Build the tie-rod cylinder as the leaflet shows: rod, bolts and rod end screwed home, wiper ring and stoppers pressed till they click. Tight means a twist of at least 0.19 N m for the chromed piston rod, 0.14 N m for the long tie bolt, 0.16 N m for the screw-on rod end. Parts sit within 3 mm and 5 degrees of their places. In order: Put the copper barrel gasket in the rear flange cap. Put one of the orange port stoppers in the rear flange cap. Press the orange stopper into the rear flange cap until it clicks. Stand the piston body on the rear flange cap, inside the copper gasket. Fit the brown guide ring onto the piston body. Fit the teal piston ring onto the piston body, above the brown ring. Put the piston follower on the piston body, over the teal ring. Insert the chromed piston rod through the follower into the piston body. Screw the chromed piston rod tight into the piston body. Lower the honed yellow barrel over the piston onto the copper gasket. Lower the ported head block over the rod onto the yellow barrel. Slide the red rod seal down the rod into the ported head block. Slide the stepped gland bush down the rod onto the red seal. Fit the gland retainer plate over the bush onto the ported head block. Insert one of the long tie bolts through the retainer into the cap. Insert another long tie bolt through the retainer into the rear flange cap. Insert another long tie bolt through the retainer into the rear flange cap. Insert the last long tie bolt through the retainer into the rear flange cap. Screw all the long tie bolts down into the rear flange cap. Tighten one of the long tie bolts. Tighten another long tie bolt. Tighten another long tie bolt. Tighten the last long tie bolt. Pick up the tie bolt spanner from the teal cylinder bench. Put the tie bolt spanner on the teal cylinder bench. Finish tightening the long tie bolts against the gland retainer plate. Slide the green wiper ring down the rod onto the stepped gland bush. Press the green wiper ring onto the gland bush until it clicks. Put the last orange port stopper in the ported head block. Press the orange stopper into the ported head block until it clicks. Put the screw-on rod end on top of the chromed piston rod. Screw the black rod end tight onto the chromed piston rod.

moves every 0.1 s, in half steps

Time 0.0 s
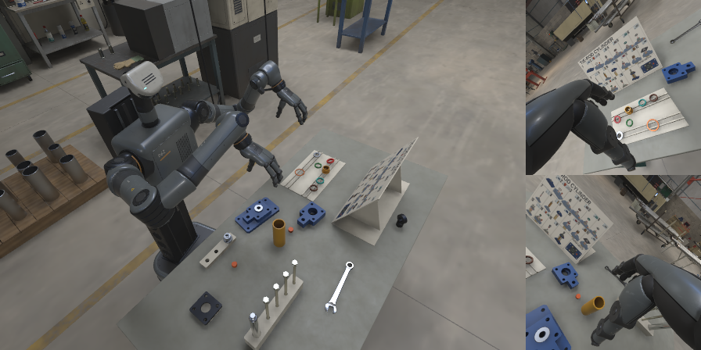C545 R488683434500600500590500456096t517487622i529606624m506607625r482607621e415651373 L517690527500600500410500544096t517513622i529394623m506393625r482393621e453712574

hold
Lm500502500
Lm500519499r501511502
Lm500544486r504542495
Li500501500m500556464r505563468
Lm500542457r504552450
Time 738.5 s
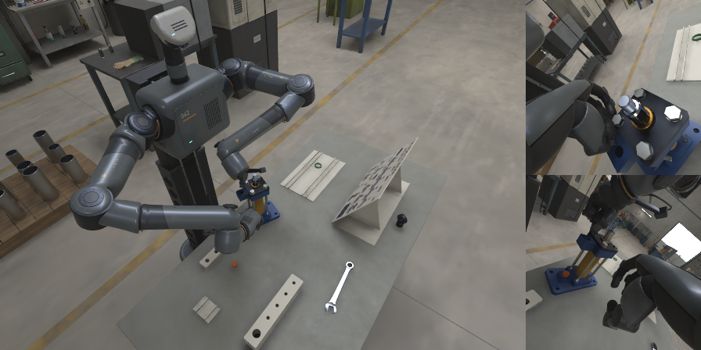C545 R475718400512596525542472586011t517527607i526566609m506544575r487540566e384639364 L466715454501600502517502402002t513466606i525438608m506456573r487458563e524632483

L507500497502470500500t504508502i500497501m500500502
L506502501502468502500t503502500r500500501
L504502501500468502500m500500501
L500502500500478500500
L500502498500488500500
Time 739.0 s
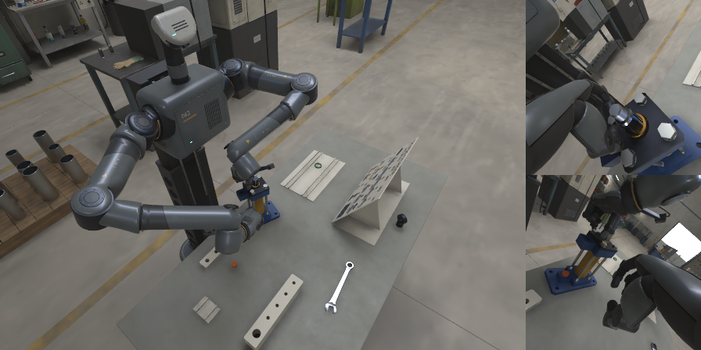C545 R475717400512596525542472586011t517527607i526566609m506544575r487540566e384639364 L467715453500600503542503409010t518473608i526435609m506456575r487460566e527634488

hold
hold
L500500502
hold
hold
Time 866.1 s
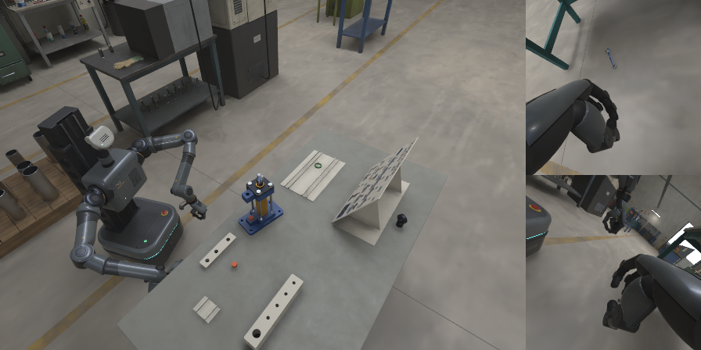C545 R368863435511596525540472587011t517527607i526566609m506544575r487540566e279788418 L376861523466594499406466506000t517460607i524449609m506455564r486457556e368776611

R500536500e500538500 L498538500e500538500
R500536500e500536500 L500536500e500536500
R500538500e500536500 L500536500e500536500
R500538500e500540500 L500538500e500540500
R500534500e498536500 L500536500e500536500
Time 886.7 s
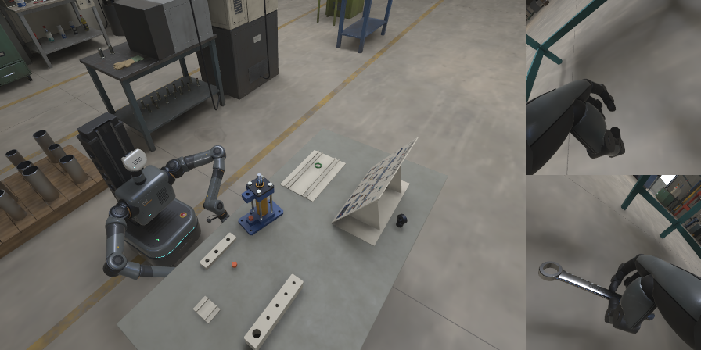C545 R384928439501600501587499549003t517531607i525558611m506545564r486542557e298823426 L422891516482598506411481543016t517476607i526431609m506456575r487459566e408806609

R485460436 L554482534496506491500
R486460438500504502500m500500503r500499503 L552482535496508491500
R483456436498510502500 L551480533496508491500
R480458439497516505500t502507497i499493495e478464494 L551482533496506491500
R479464447497522507500e485462497 L552484535496506491500
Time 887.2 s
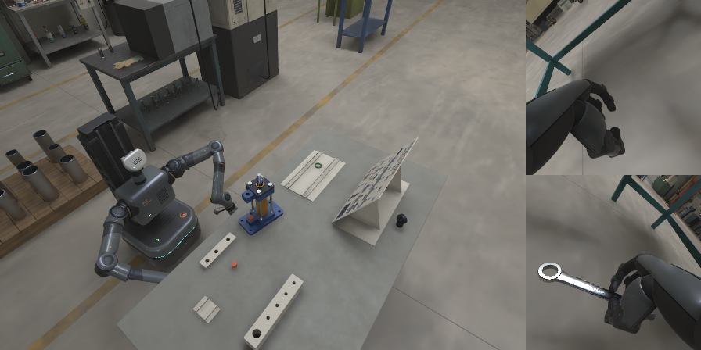C545 R379918423498600499590502543004t517531607i525557611m506544568r487541561e289818424 L435886524490599503413490548016t517476607i526431609m506456575r487459566e404804619

R479468453500528508500t502508497i499491495m500500499r500500499e487462498 L552482535496506491500
R478474461500530508500 L552480535496506491500
R482478469497530507500t502509496i499490494m500500498r500501498 L552482535498506492500
R482482473497530507500 L547484530498506492500
R483482475497528507500t502511495i499489493m500500498r500501498 L539486525497506493500
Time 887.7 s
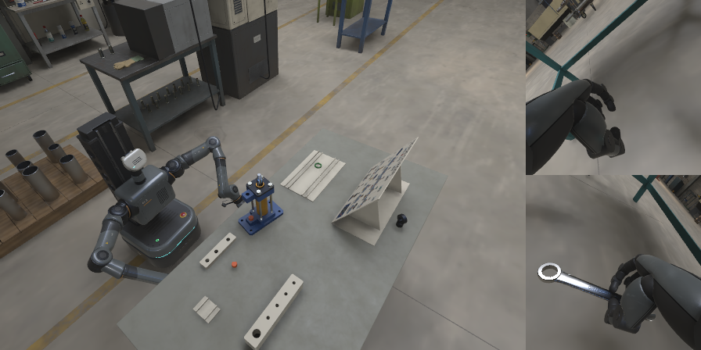C545 R373911412491600499599509514004t517530608i525557611m506544566r487542559e286808424 L450881534499600501416499554016t517476607i526431609m506456575r487459566e399801627

R481484477497528507500e499462506 L523492516
R484484481497530507500
R484486481498530509500m500501498r500500499e493480503
R484486483497530507500e482496500 L500498500
R482490483499530506500
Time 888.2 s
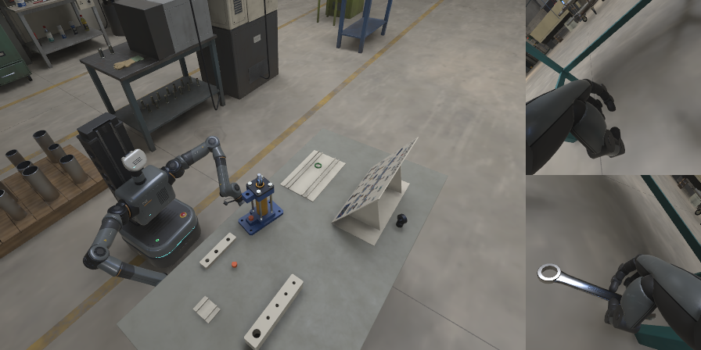C545 R369907407484599501598516486004t517531608i525557611m506545563r486542557e284802425 L452881535500600500416500555016t517476607i526431609m506456575r487459566e398802628

R484488483499530506500
R485488485497530507500
R485490485497528507500
R485490487499526506500
R488490488499526506500
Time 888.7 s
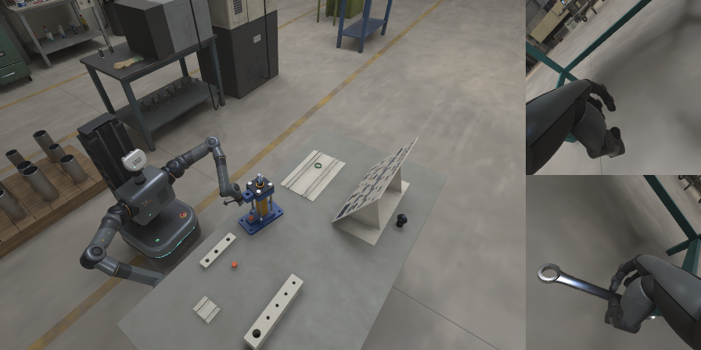C545 R365905403479598504591521463004t517531608i525557611m506545563r486542557e281801425 L452881535500600500416500555016t517476607i526431609m506456575r487459566e398802628

R490492490499520504500
R493494493499514504500
R497496496
hold
R500498500
hold
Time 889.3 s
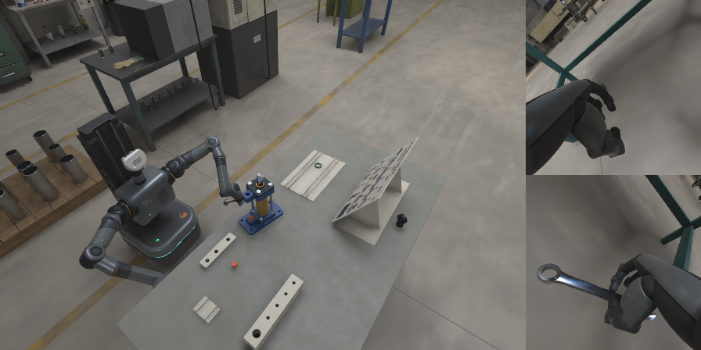C545 R363904402477597506585523453004t517531608i525557611m506545563r486542557e280800425 L452881535500600500416500555016t517476607i526431609m506456575r487459566e398802628

Rt503511496i499489492r500501499
hold
R500498500 L500498500
R500492500e502490500 L500492500e500488498
R500484500i499492496e502480500 L500484500e500478498
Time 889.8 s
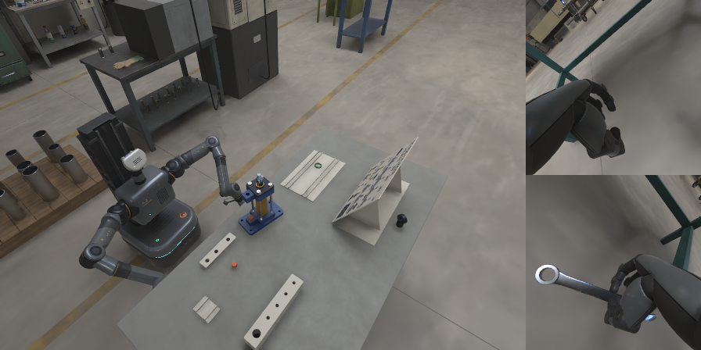C545 R363903402477597506585523453003t516530609i525554607m506545563r486543556e280800426 L452879535500600500416500555016t517476607i526431609m506456575r487459566e398801628

R502474500e502474500 L500476500e500474500
R500470500e500470500 L500472500e500470500
R500462500e500462500 L500462500e500462500
R500454500e498456500 L500454500e500456500
R500448500e496452501 L500450500e498454502
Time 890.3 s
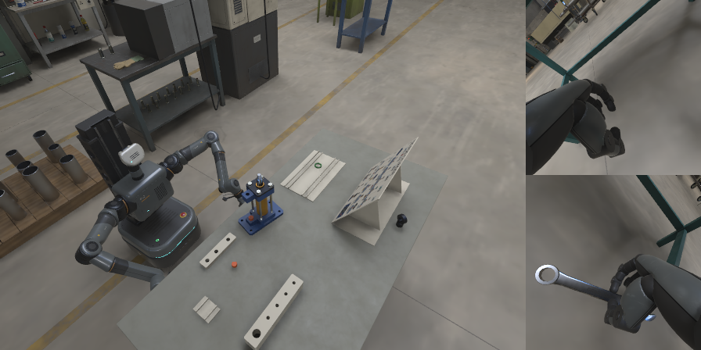C545 R363892402477597506585523453003t516530609i525554607m506545563r486543556e280790426 L452869535500600500416500555016t517476607i526431609m506456575r487459566e398791628

R500444500e494452501 L500446500e496454503
R500450500t504512493i500493497e496456501 L500450500e498456502
R500458500e500458500 L498458502e500458500
R500458500e500456500 L500458500e500456500
R500454500e500456500 L500456500e500456500
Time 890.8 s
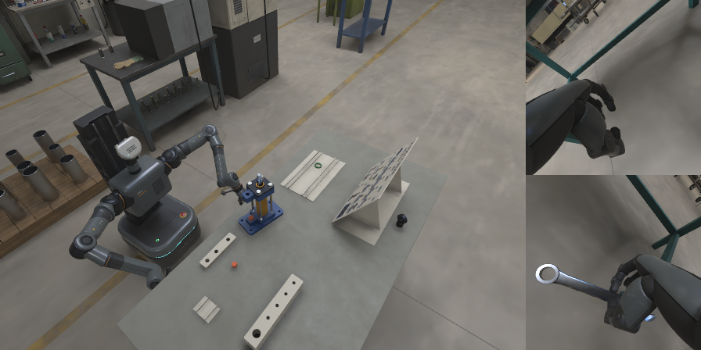C545 R363879402477597506585523453003t517530609i525554608m506545563r486543556e280778426 L452856535500600500416500555016t517476607i526431609m506456575r487459566e398779628

R500454500e500454500 L500456500e500456500
R500456500e500456500 L500456500e500456500
R500454500t504513493i500494498e498456500 L500454500e500456500
R498458500e500456500 L500458500e500458500
R500458500e500456500 L500458500e500458500
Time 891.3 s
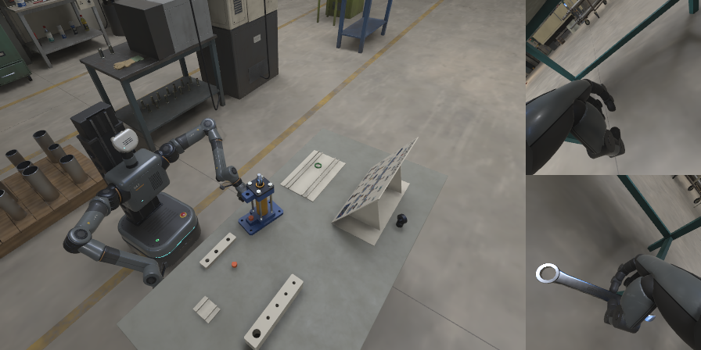C545 R363868402477597506585523453003t517530609i525554608m506545563r486543556e280766426 L452844535500600500416500555016t517476607i526431609m506456575r487459566e398767628

R500454500e500456500 L500456500e500456500
R500456500e500456500 L498456500e500456500
R500456500e500456500 L498456500e500456500
R500456500e500456500 L500456500e500456500
R500454500e498454500 L500456500e500456500
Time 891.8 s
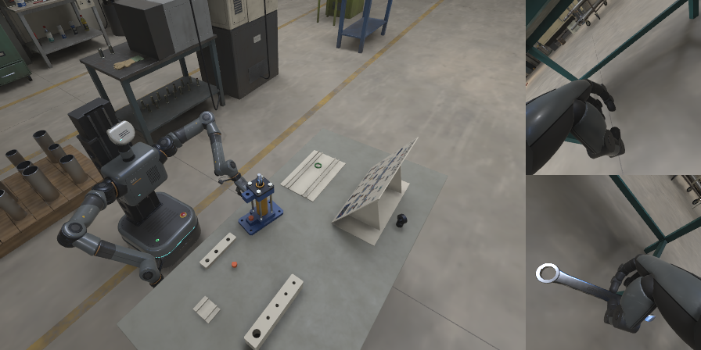C545 R363856402477597506585523453004t517530609i525554608m506545563r486543556e280754426 L452832535500600500416500555016t517476607i526431609m506456575r487459566e398755628

R500454500e498454500 L500456500e500456500
R500454500e498456500 L500456500e500456500
R500456500e500456500 L500456500e500456500
R500458500e500456500 L500458500e500456500
R500456500e500456500 L500456500e500456500
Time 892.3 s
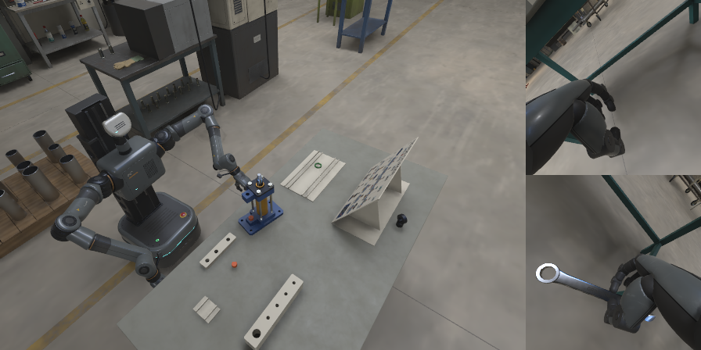C545 R363844402477597506585523453004t517530609i525554608m506545563r486543556e280742426 L452820535500600500416500555016t517476607i526431609m506456575r487459566e398743628

R500454500e498456500 L500456500e500456500
R500454500e500456500 L500456502e500458500
R500456500e500456500 L500456500e500458500
R500458500t503513492i499494498e500456500 L500458500e500456500
R500458500e500456500 L500458500e500456500
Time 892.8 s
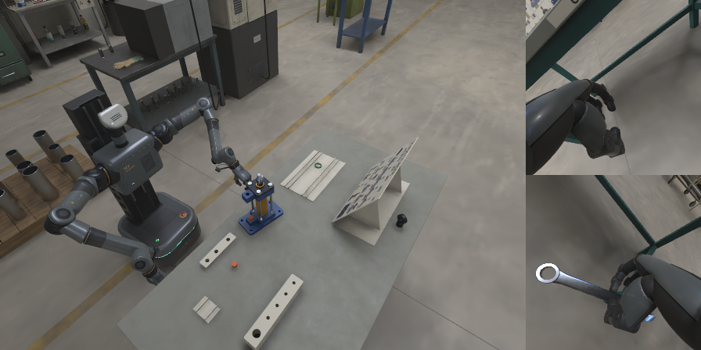C545 R363832401477597506585523453004t517530609i525555609m506545563r486543556e280730426 L452809535500600500416500555016t517476607i526431609m506456575r487459566e398731628

R500458502e500456500 L500460500e500458500
R500462502e502460500 L500464500e502460500
R500472500e504466499 L500472502e502466498
R500480500e502476500 L500480500e500476500
R500488500e500488500 L500490500e500488500
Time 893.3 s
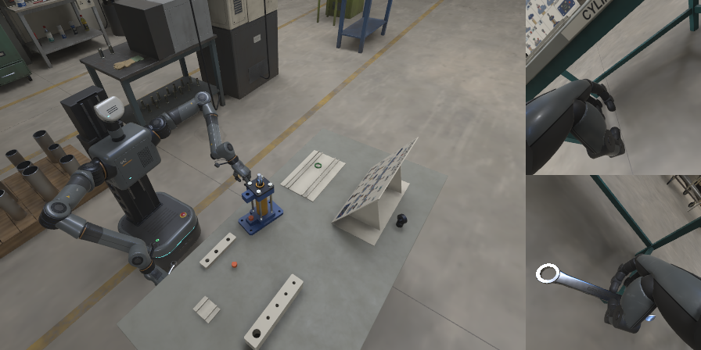C545 R363824402477597506585523453003t517530609i525555609m506545563r486543556e281721426 L452801535500600500416500555016t517476607i526431609m506456575r487459566e398722628

Re498496500 L500494500
R500496500
hold
hold
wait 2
R500492500e500492500 L500494500e500494500
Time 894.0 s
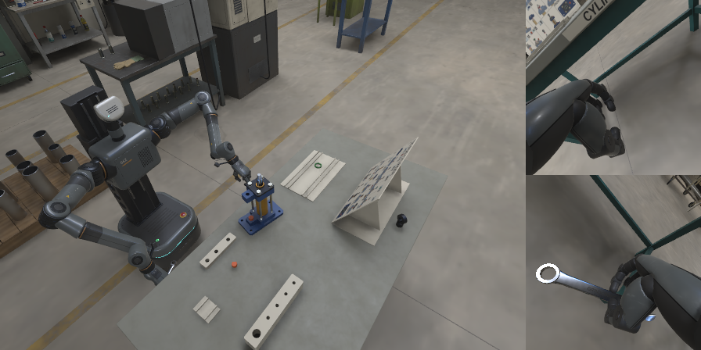C545 R363824402477597506585523453003t517530609i525555609m506545563r486543556e280720426 L452801535500600500416500555016t517476607i526431609m506456575r487459566e398721628

R500486500e500486500 L500486500e500486500
R500478500e500478500 L500478500e500478500
R500472500e500472500 L498472500e500472500
R500462500e500464500 L500464500e500464500
R500456502e498458500 L500456502e498460500
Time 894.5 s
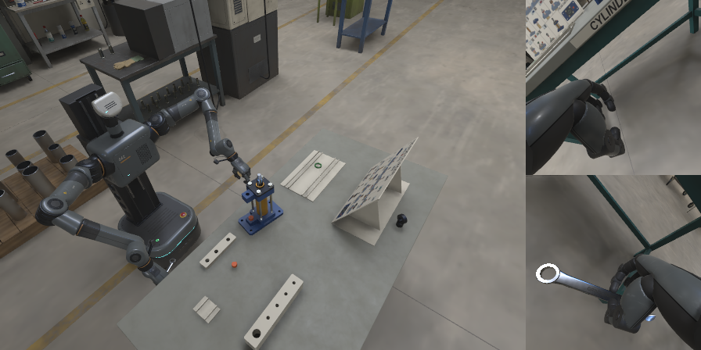C545 R363819401477597506585523453003t517530609i525555609m506545563r486543556e280714426 L452795535500600500416500555016t517476607i526431609m506456575r487459566e398715628

R500450502e494456501 L500450502e498458502
R498450500e496456501 L498452500e498456502
R498454500e498456500 L498454500e500456500
R500454500e498456500 L500456500e500458500
R500456500e500458500 L500458500e500458500
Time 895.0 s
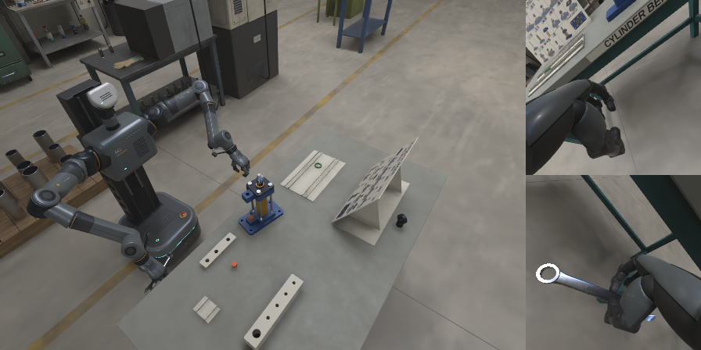C545 R363804402477597506585523453003t517530609i525555609m506545563r486543556e280702426 L452781535500600500416500555016t517476607i526431609m506456575r487459566e398703628

R500456500e500458500 L500458500e500458500
R500458500e500458500 L500458500e500458500
R500460500e500458500 L500460500e500460500
R500458500e500458500 L500460500e500460500
R500458500e500458500 L500460500e500458500
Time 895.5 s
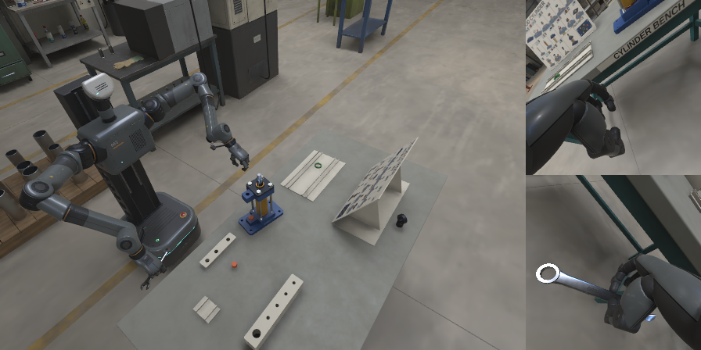C545 R363793402477597506585523453003t517530609i525555609m506545563r486543556e280690426 L452770535500600500416500555016t517476607i526431609m506456575r487459566e398692628

R500456500e498458500 L498456500e500458500
R500458500e500458500 L498458500e500458500
R500456500e500456500 L500458502e500458500
R500456500e500456500 L500458500e500458500
R500456500e498458500 L500456500e500458500
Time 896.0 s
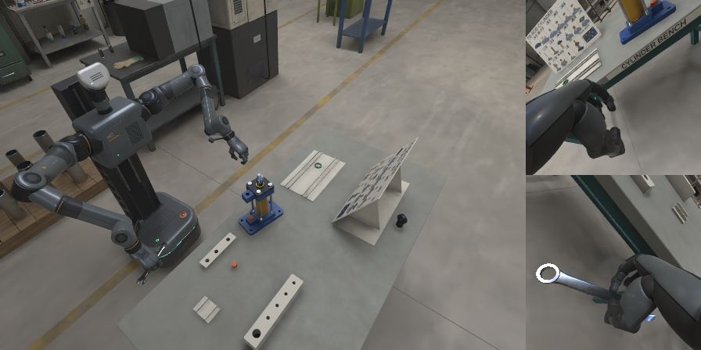C545 R363781402477597506585523453003t517530609i525555609m506545563r486543556e280679426 L452758535500600500416500555016t517476607i526431609m506456575r487459566e398680628

R500458500e500458500 L500458500e500458500
R500456500e500456500 L500456500e500458500
R500454500e498456500 L500456500e500456500
R500458500e500458500 L500460500e500458500
R500460502e500460500 L500460502e500460500
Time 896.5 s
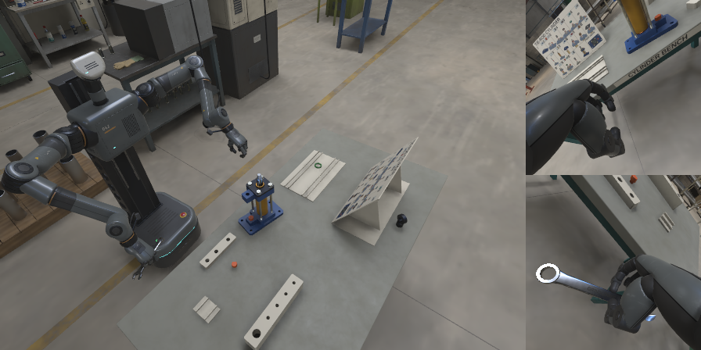C545 R363770402477597506585523453003t517530609i525555609m506545563r486543556e280667426 L452747535500600500416500555016t517476607i526431609m506456575r487459566e398668628

R500458500e498458500 L498458502e500458500
R500454500e498456500 L498454500e500456500
R500456500e500456500 L500458500e500456500
R500458500e500456500 L500460500e500458500
R500456500e500456500 L500458500e500458500
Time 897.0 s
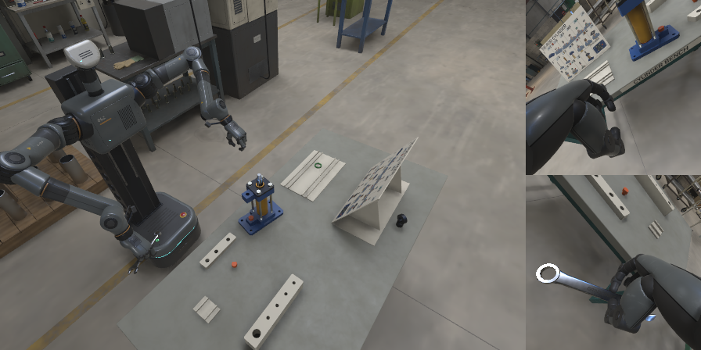C545 R363760402477597506585523453003t517530609i525555609m506545563r486543556e280656426 L452736535500600500416500555016t517476607i526431609m506456575r487459566e398657628

R500456500e498456500 L500456500e500458500
R498456502e498456500 L500456500e500458500
R498458502e500458500 L498458502e500458500
R500460500e502458500 L500462500e500458500
R500468500e504462499 L500470500e502462498
